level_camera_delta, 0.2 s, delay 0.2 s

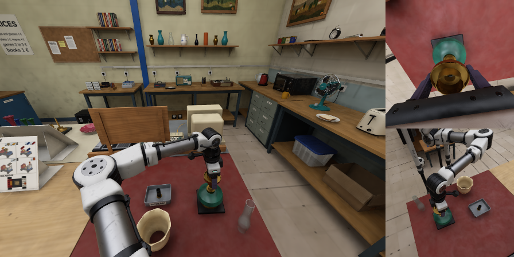R 89 509 441, 9 100 1, -10 0 100, 77. Base. Camera 1499, 0 49 87, 100 0 0

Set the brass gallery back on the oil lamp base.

R499514502500500500490
